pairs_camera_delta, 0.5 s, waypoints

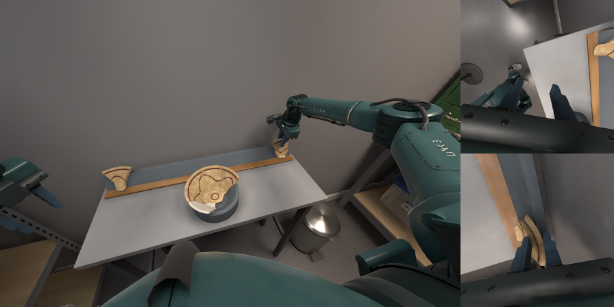R 240 -54 729, -4 62 78, -26 -76 59, 21. L -406 132 328, 1 74 67, 25 -65 72, 47. Base. Head -15 42. Camera 530, 0 -74 -67

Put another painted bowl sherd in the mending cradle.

R: position x=+8 y=+0 z=-32 rotation rx=+0.7 ry=-0.3 rz=+0.1 grip=-21 | L: position x=+0 y=-1 z=+1 | base forward=+0 left=+0 turn_left=+0.0 | head pan=+0.1 tilt=-0.1
